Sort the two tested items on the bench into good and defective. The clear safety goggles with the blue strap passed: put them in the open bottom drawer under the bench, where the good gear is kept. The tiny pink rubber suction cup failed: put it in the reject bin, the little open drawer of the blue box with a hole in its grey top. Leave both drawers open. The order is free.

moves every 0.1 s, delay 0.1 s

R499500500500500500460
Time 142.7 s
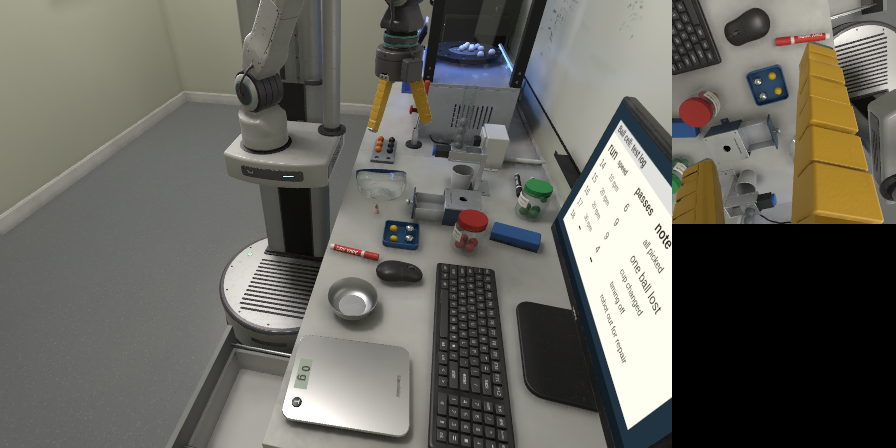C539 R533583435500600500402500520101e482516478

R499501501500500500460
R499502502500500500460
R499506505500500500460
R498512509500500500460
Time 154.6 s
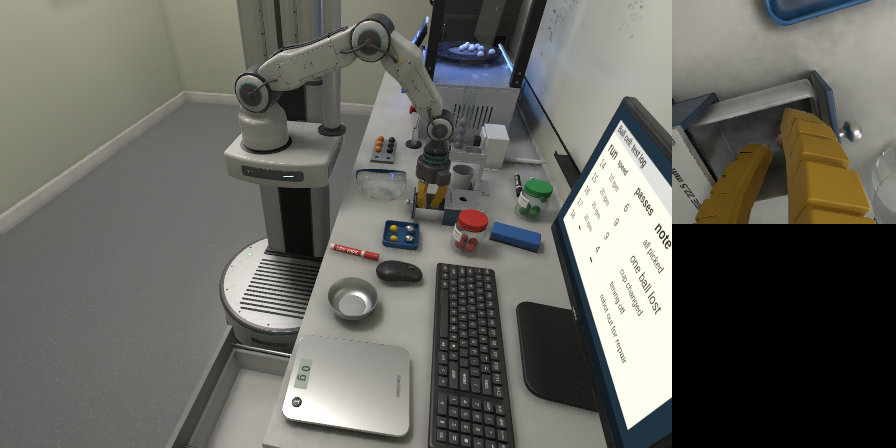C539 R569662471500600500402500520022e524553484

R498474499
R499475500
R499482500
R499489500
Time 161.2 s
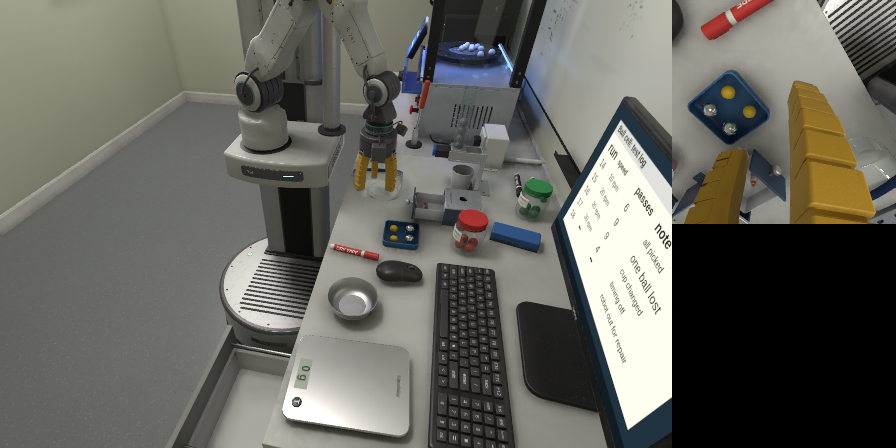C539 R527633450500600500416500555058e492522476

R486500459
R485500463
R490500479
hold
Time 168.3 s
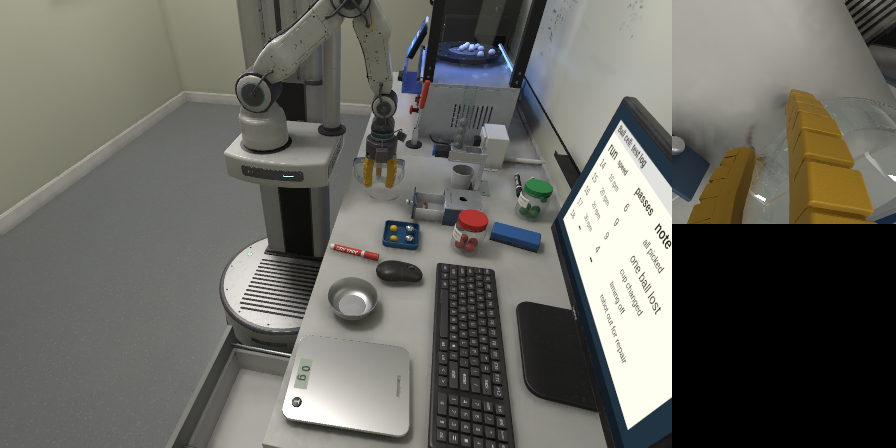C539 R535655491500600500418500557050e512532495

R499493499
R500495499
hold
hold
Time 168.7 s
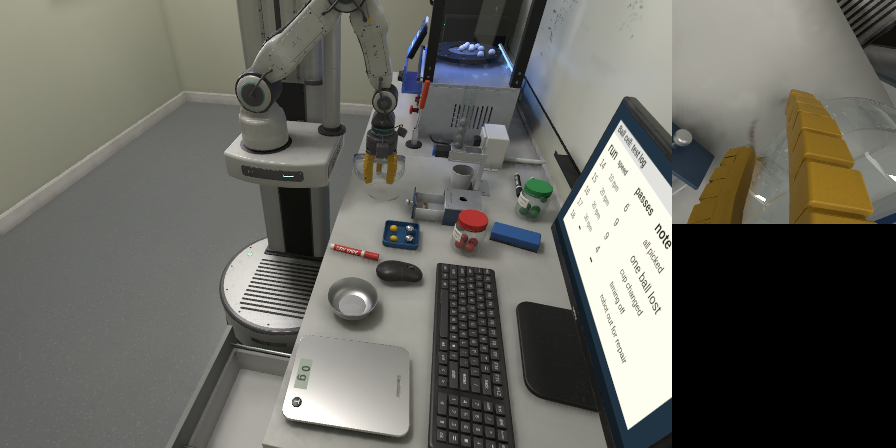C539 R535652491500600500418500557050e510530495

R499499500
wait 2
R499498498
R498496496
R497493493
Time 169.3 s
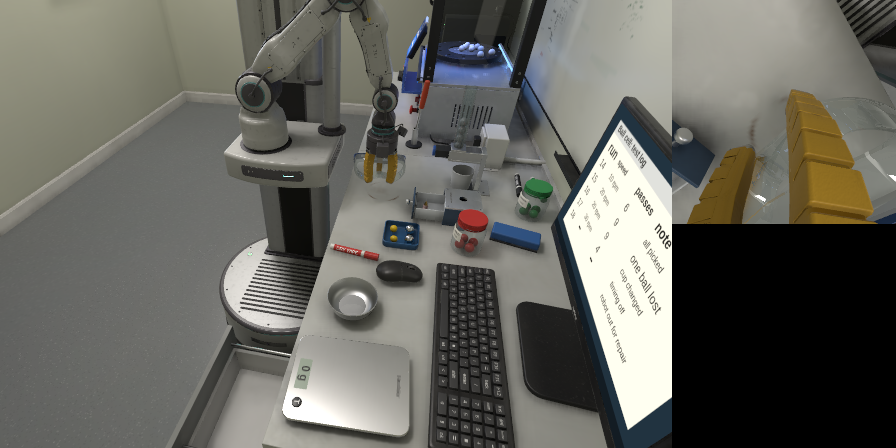C539 R535652491500600500418500557050e509529495

R496490489
R495487483
R495485479
R493486474
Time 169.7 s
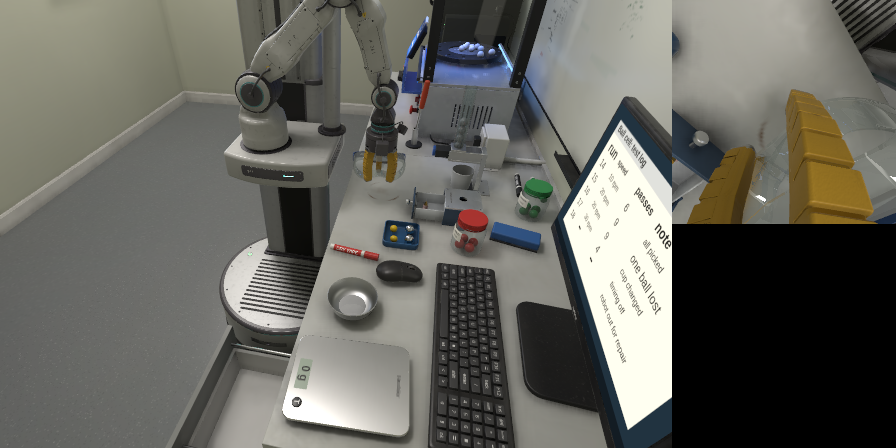C539 R534648486500600500418500557050e506527493

R492488470
R491491467
R491494466
R491498466
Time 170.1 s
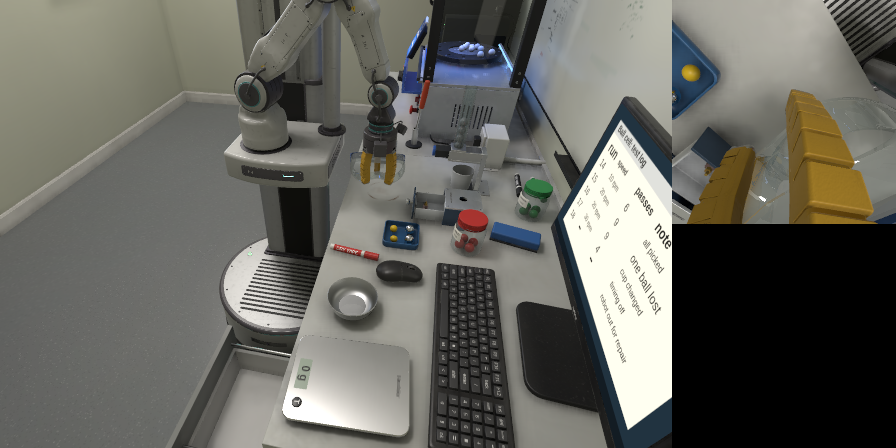C539 R531642473500600500418500557050e500524486

R491500465
R491500465
R492499466
R492500466
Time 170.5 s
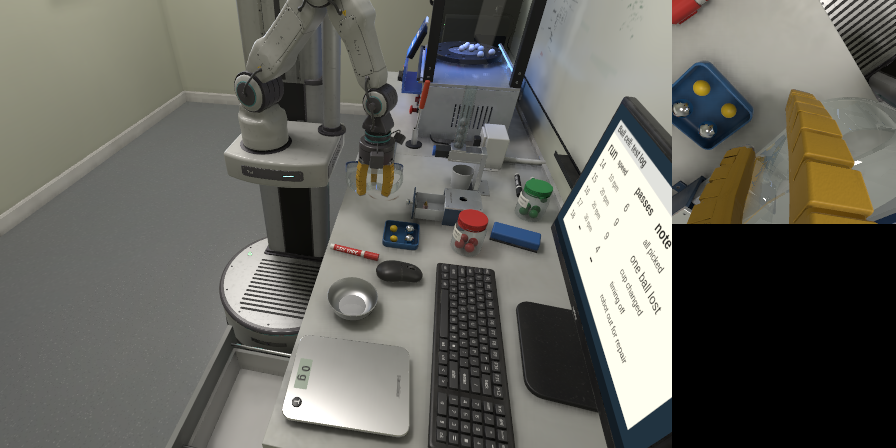C539 R528642458500600500417500556050e497525477

R492501466
R492500466
R491499466
R489499467
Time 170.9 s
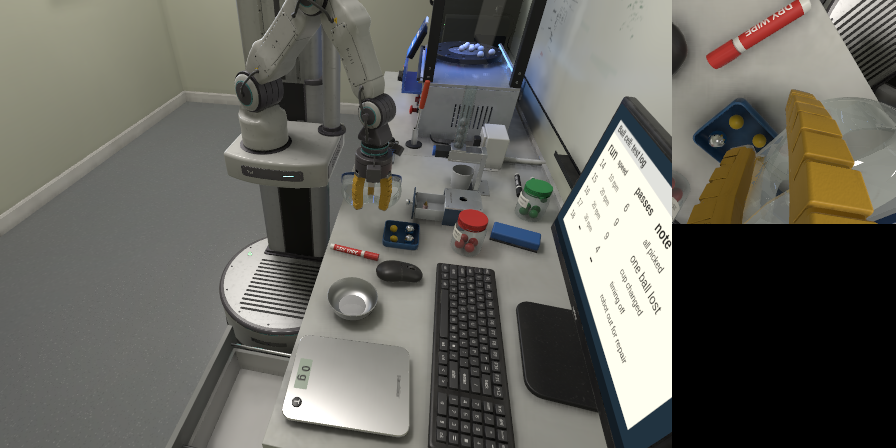C539 R525642443500600500417500557050e494527468

R488499467
R486500468
R484501469
R481500471
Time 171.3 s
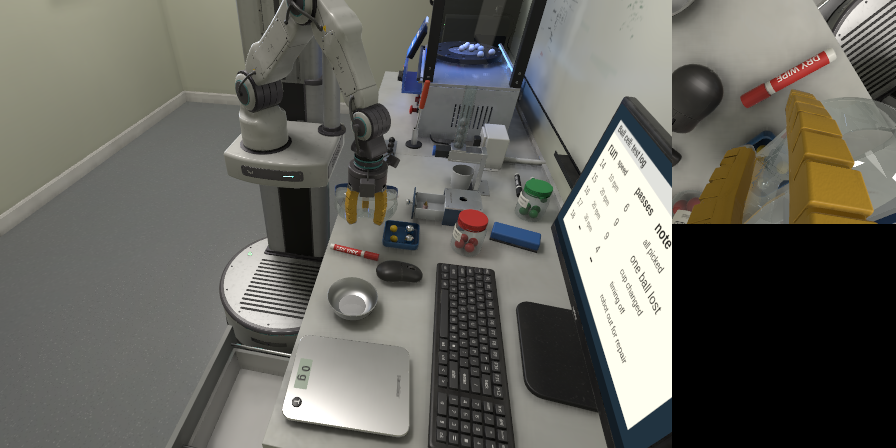C539 R520642428500600500418500557050e491530460

R478500472
R476499474
R475499475
R473499478
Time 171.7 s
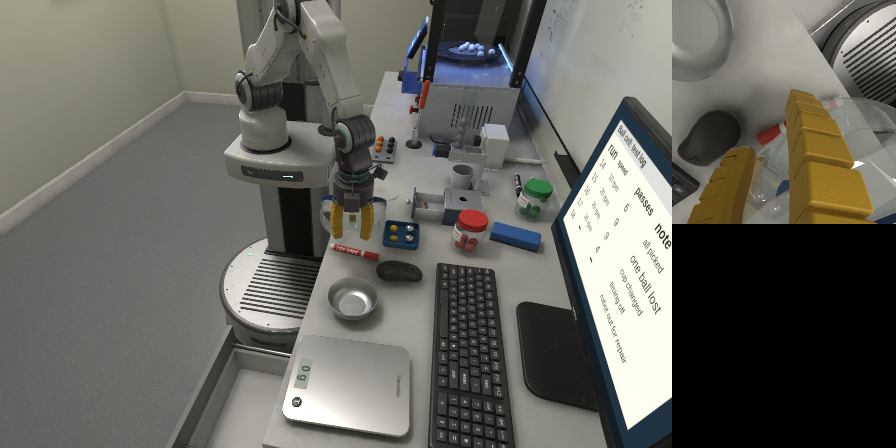C539 R510642416500600500418500557050e485533453

R471499480
R470499482
R469500484
R468500486
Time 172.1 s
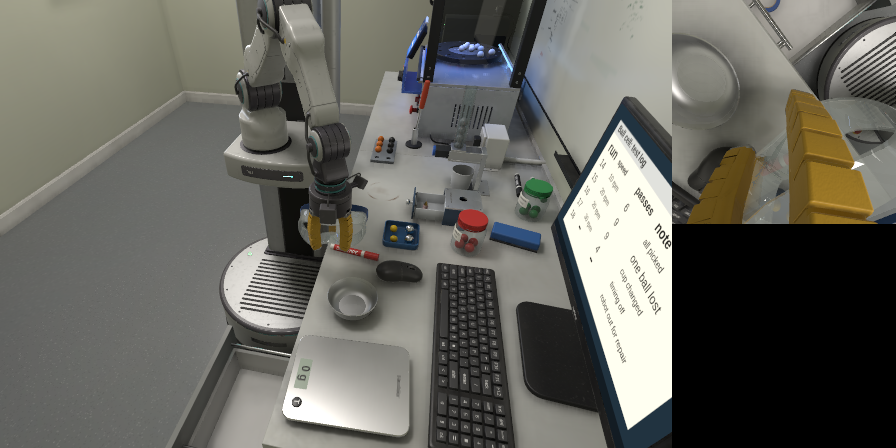C539 R498642406500600500417500556050e478533448

R467499487
R467499488
R467499489
R467499489
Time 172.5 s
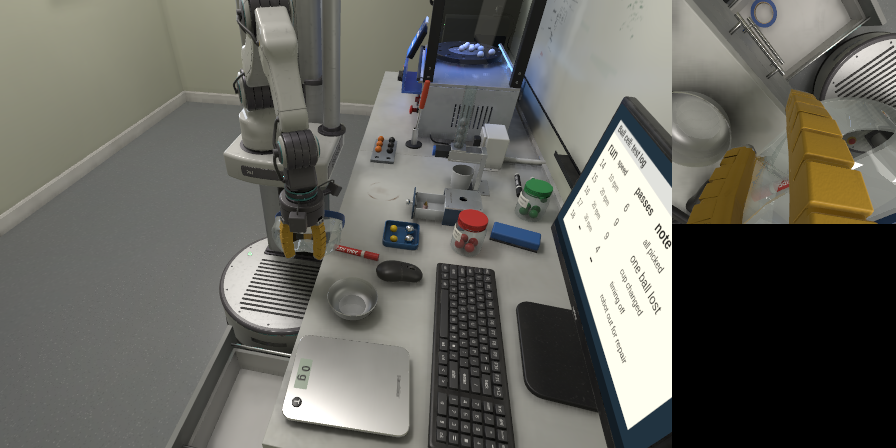C539 R484642400500600500418500557050e470534445

R467499488
R466499489
R466500489
R467500488
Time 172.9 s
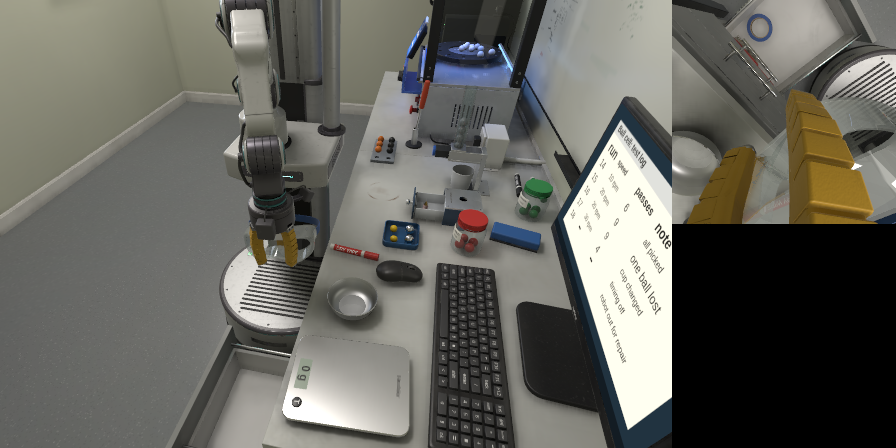C539 R469642395500600500417500556050e461534442

R467500488
R466499489
R466500489
R467503489
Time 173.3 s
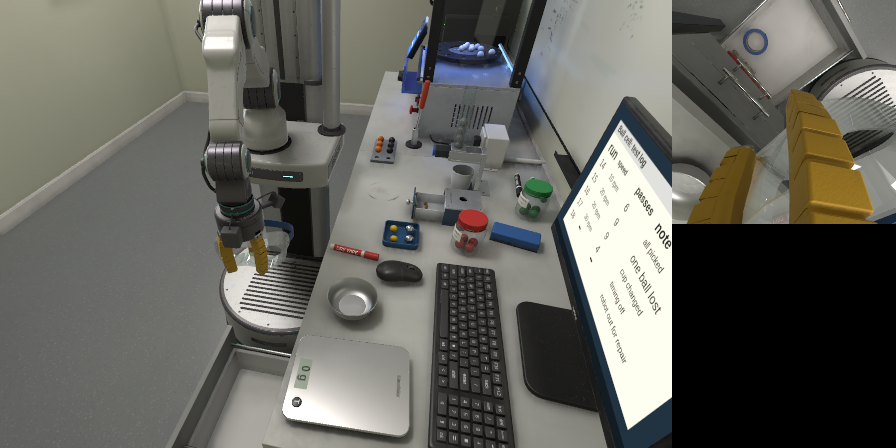C539 R455642390500600500417500557050e453537439

R469507490
R471514490
R474520491
R481526494
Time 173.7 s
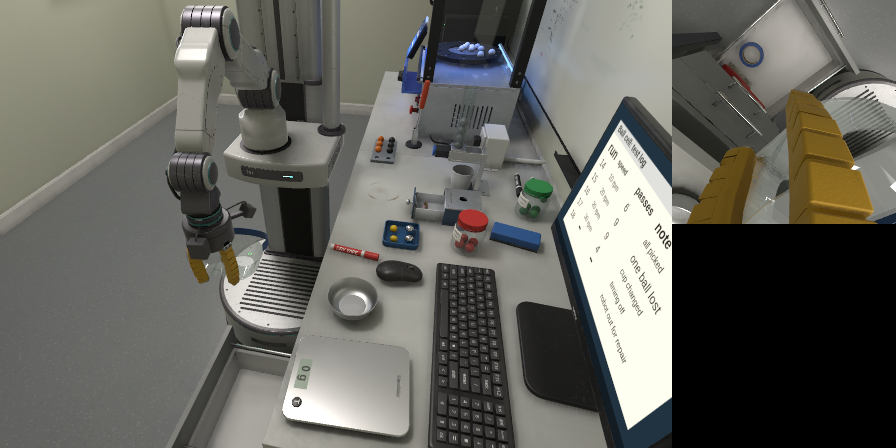C539 R441646385500600500417500556050e445542436

R488531496
R494533498
R497533500
R499533501
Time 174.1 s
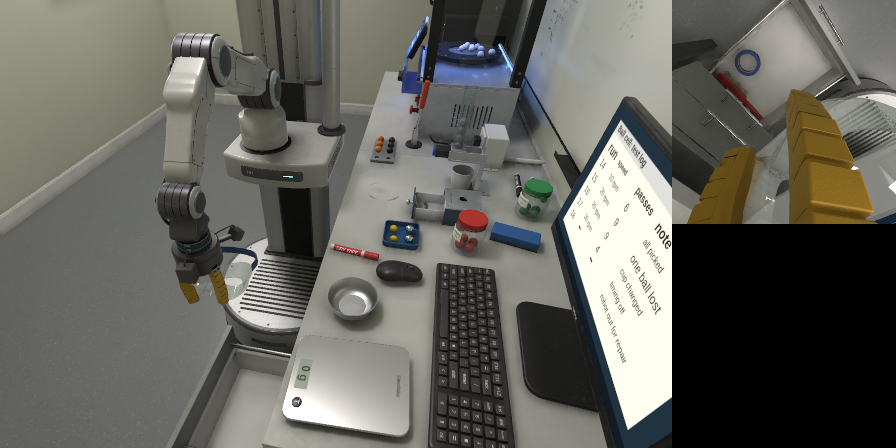C539 R435659383500600500418500557050e441552430

R500533501
R500530500
R499527500
R499522501
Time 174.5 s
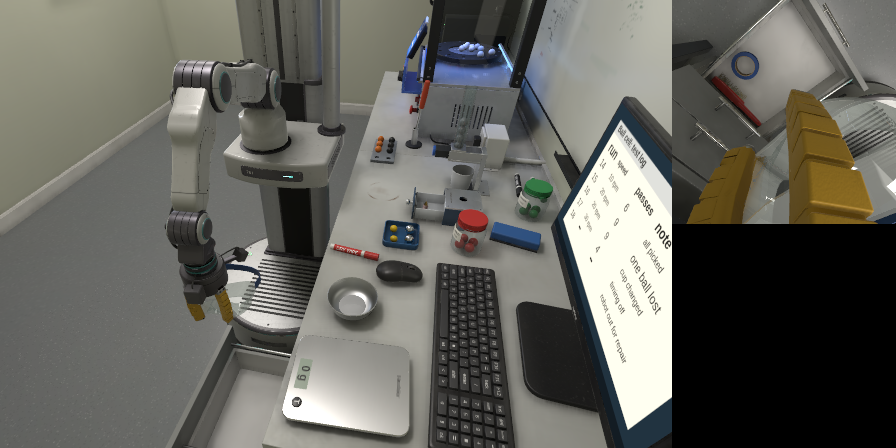C539 R435674383500600500418500557050e440563426

R499516500
R499510500
R499505501
hold
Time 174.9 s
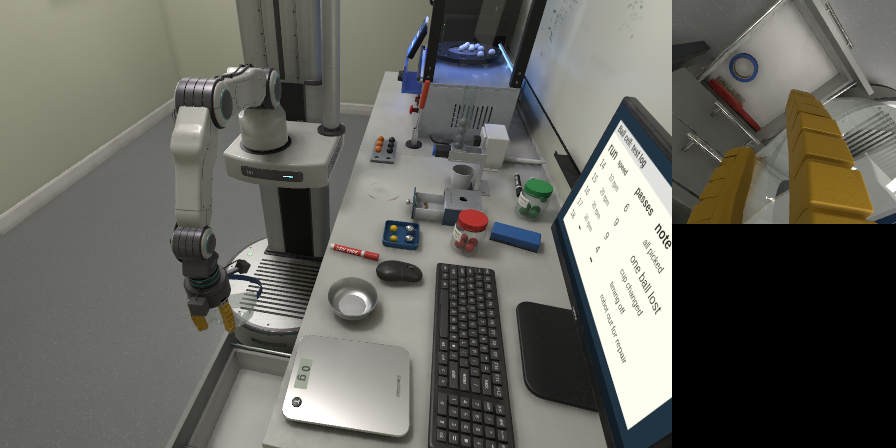C539 R435682383500600500418500557050e440569424

R500500501
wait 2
R499499500
hold
R499500500
R500503500
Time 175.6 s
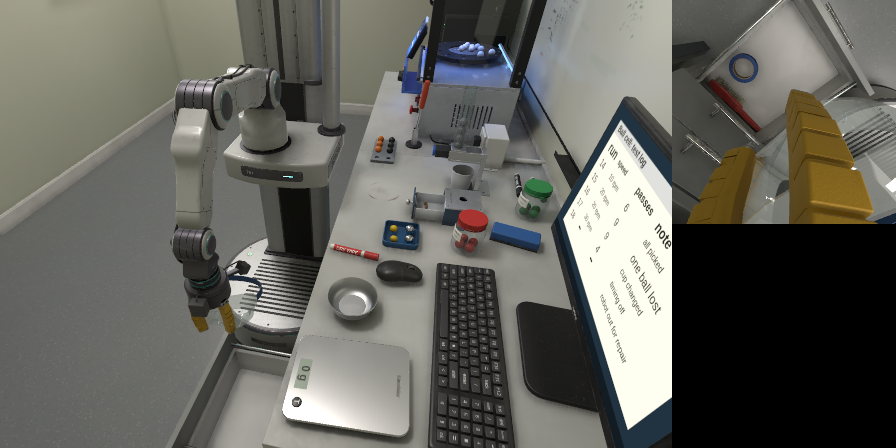C539 R435682383500600500418500557050e440569424

R500506501e500507500
R500509501e500510500
R499511501e500512500
R499514500e500515500
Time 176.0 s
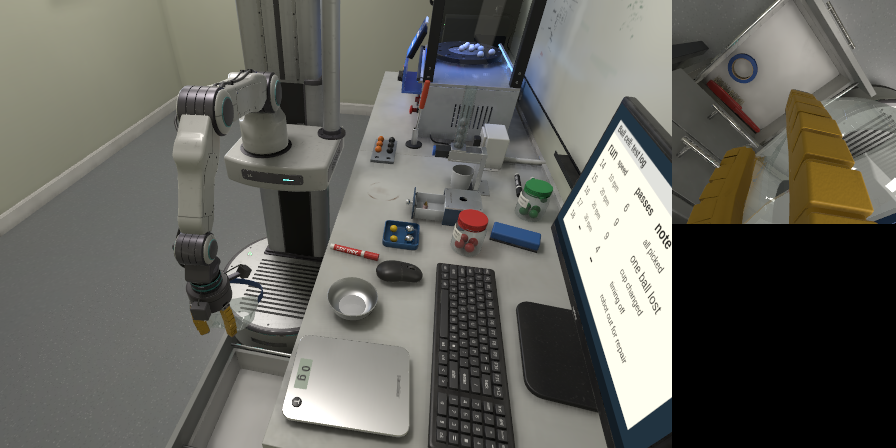C539 R435686383500600500418500557050e440572424

R500518500e500519500
R500520500e500521500
R500523500e500523499
R499523501e500523499
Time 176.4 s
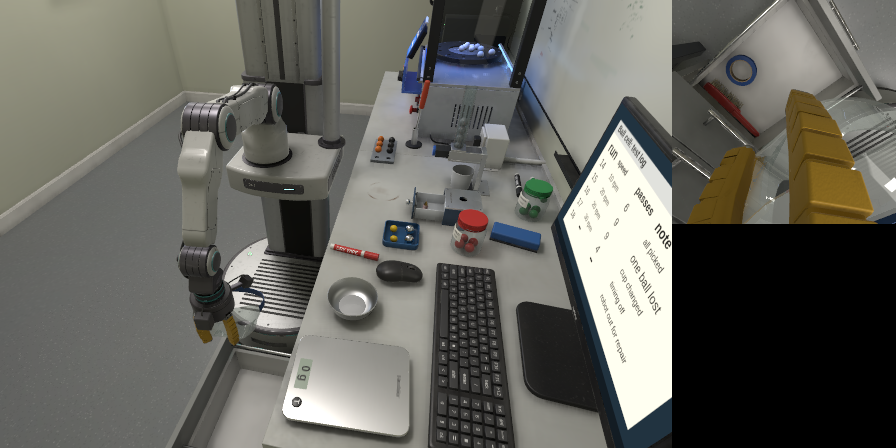C539 R435694383500600500418500557050e440580424

R499522501e500522500
R499523501e500523500
R500521500e500522500
R500521500e500522500
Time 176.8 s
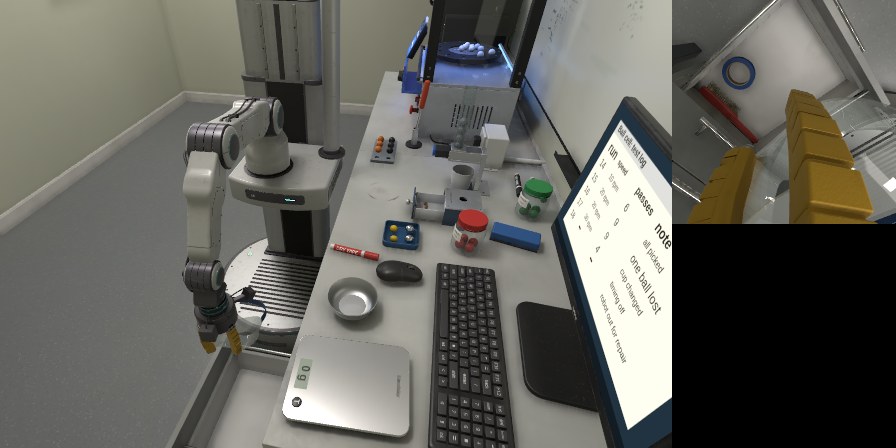C539 R435705383500600500418500557050e440591424

R500520501e500521500
R500522501e500522500
R499522500e500523500
R499522500e500523500
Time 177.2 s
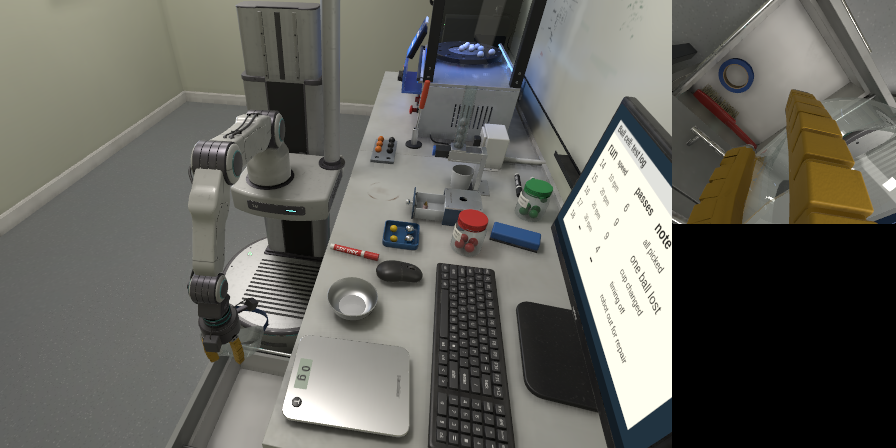C539 R435715383500600500418500557050e440600424

R500521501e500522500
R500520501e500521500
R500520500e500521500
R499522500e500522500
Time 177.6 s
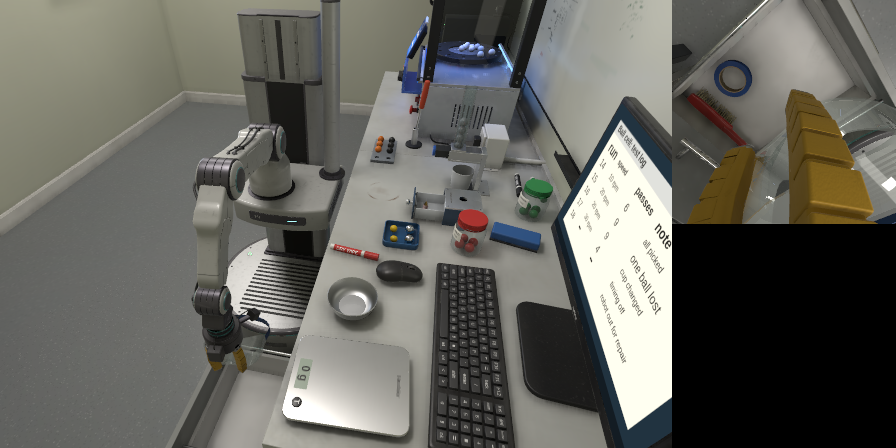C539 R435725383500600500418500557050e440610424

R499521500e500522500
R500521500e500522500
R500521501e500522500
R500521501e500521500
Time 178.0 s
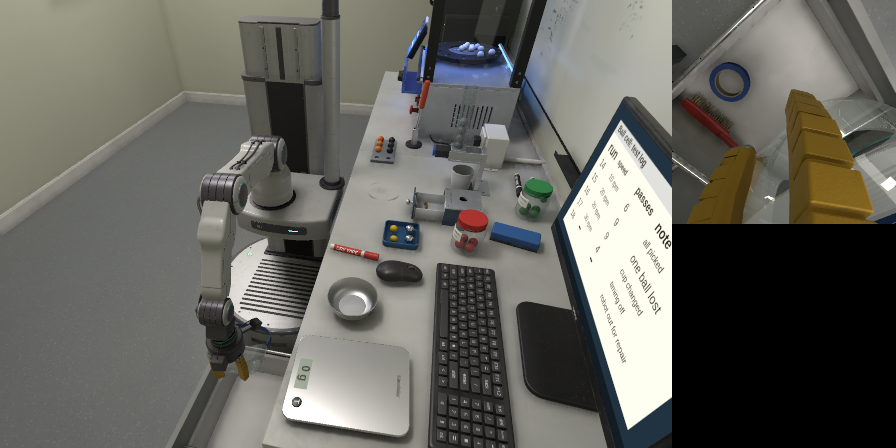C539 R435734383500600500418500557050e440620424

R499519500e500520500
R499520500e500521500
R500521500e500522500
R500522501e500522500
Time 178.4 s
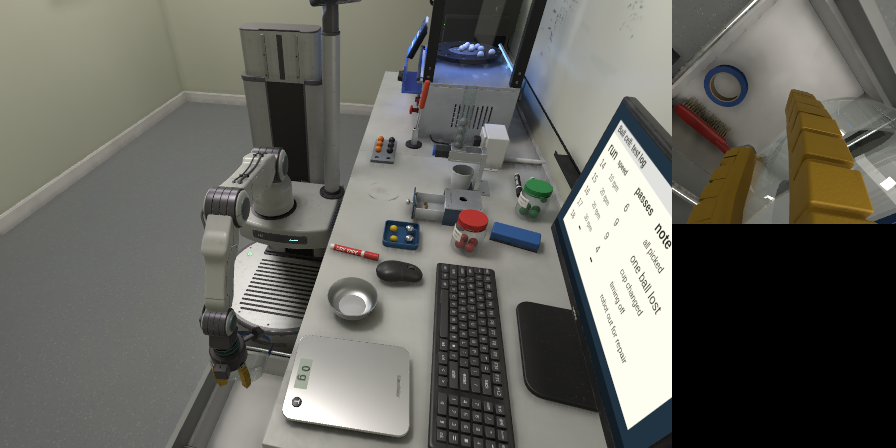C539 R435744383500600500418500557050e440629424

R500521500e500522500
R500521500e500522500
R500522500e500523500
R500521501e500522500
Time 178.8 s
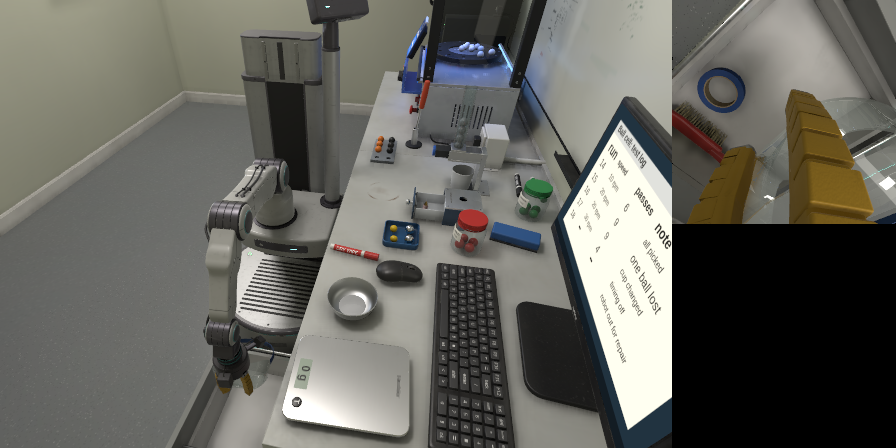C539 R435754383500600500418500557050e440639424

R499521501e500522500
R499521500e500522500
R500522500e500523500
R500522500e500523500
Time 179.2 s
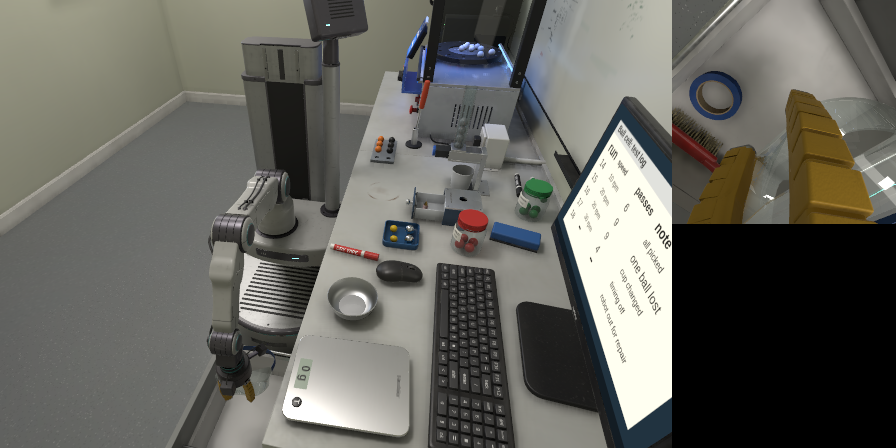C539 R435764383500600500418500557050e440649424

R500522500e500522500
R500521500e500522500
R500521500e500521500
R500519501e500520500
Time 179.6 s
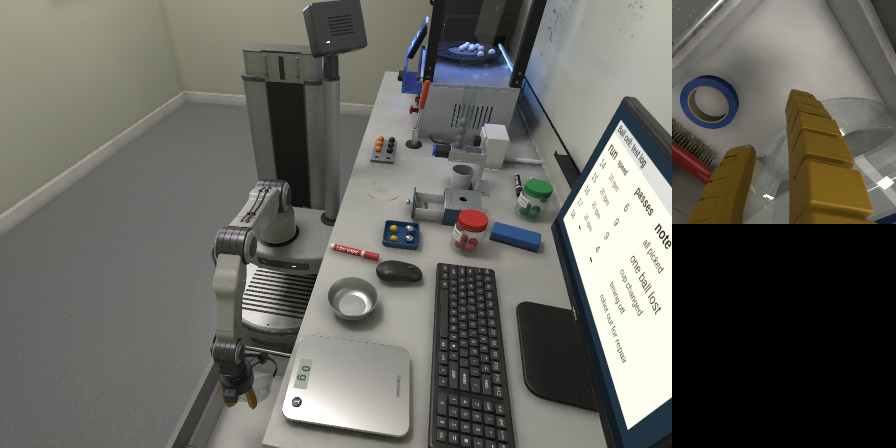C539 R435773383500600500418500557050e440659424

R500516501e500518501
R499513500e500515501
R499510500e500512501
R500507500
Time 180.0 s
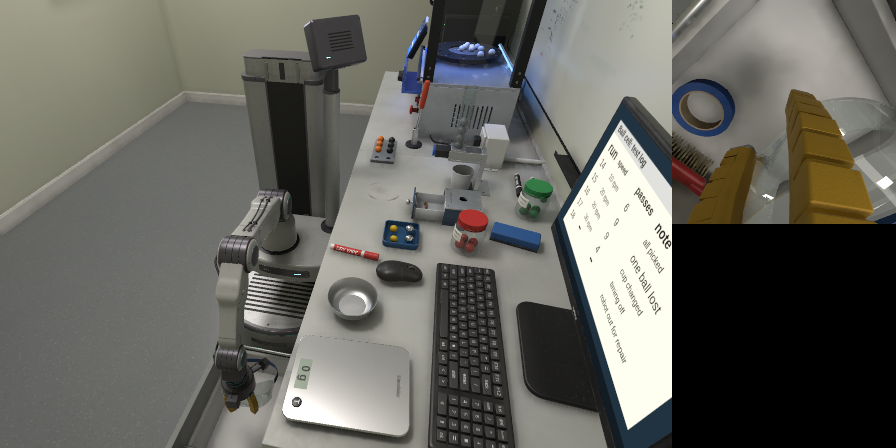C539 R435781383500600500418500557050e440667424

R500504500
hold
hold
hold
R500501500
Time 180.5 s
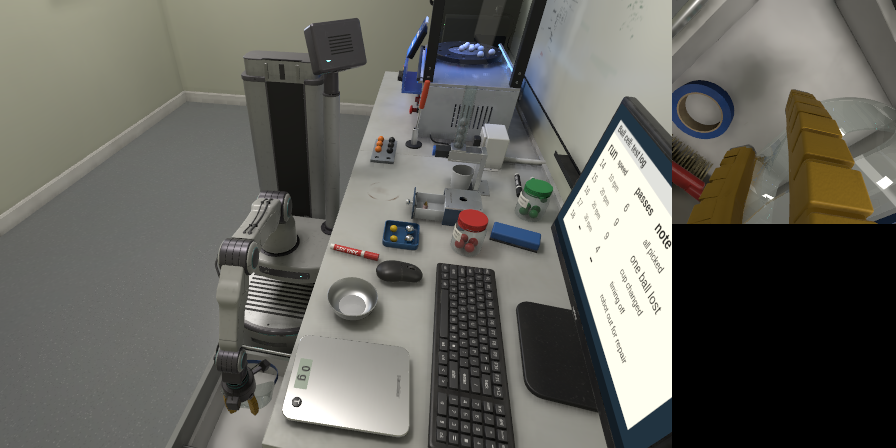C539 R435782383500600500418500557050e440669424

R500503500
R500507500
R500511501
R500516501
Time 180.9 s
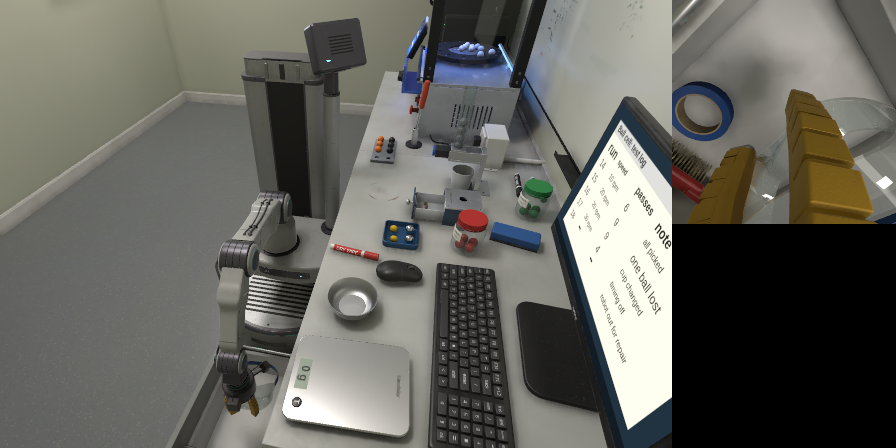C539 R435784383500600500418500557050e440670424

R500520500
R499523500
R499525500
R500526500
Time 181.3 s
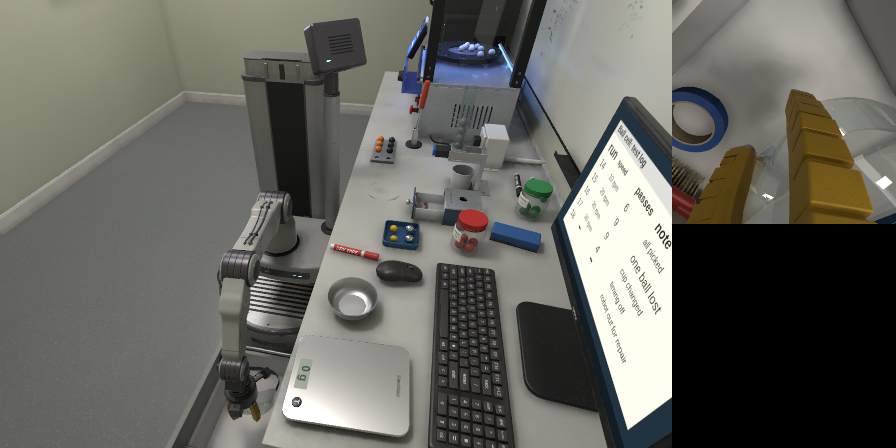C539 R435794383500600500418500557050e440678422

R500526500
R500525500
R500526501
R500526501
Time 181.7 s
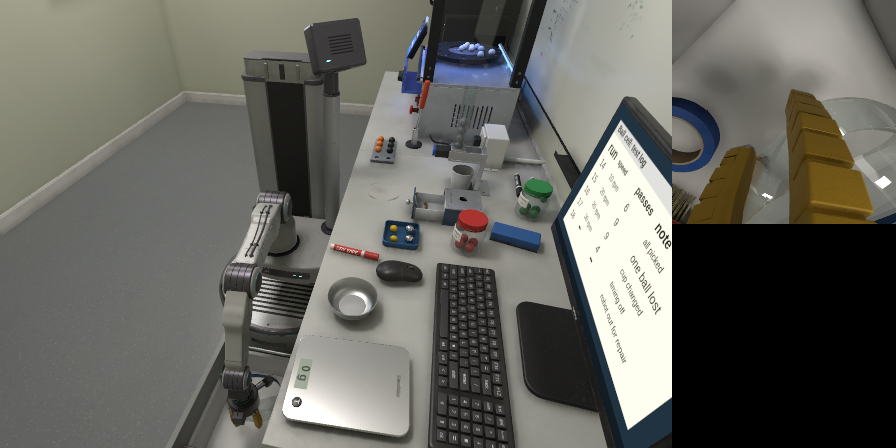C539 R435805383500600500418500557050e440689422

R500526500
R500525500
R500525500
R500523500
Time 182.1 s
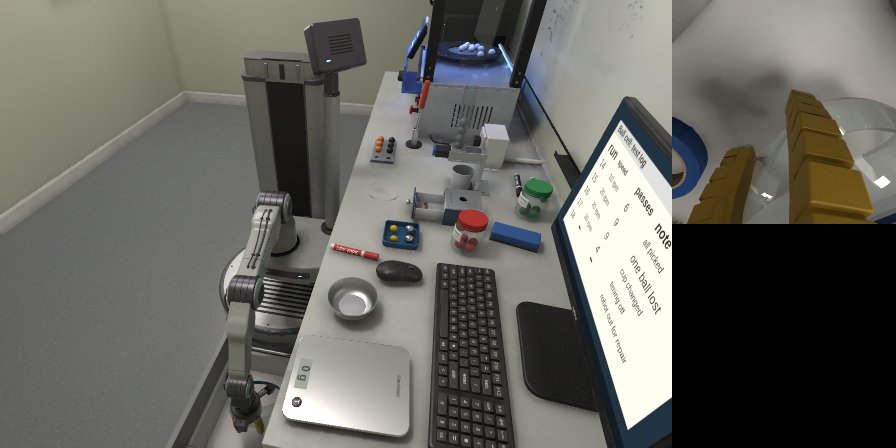C539 R435817383500600500418500557050e440702423

R500521500
R500517500
R500512501
R500507500
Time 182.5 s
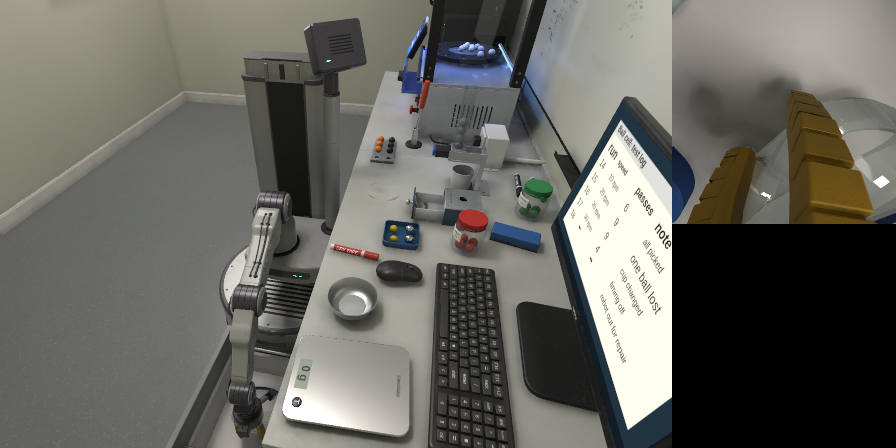C539 R435826383500600500418500557050e440713425

R499504499
hold
hold
hold
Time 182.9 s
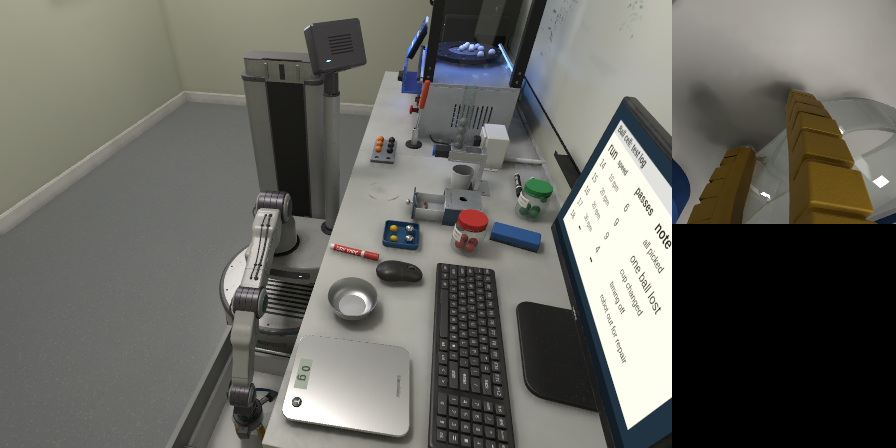C539 R434828383500600500418500557050e440716426

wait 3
R501500500
hold
hold
R500499501
hold
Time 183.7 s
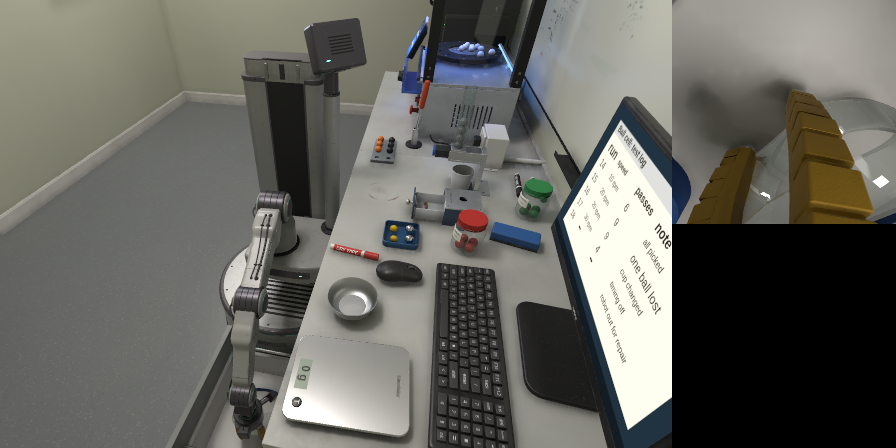C539 R435828383500600500418500557050e440716426

hold
R500501500
R500503500
hold
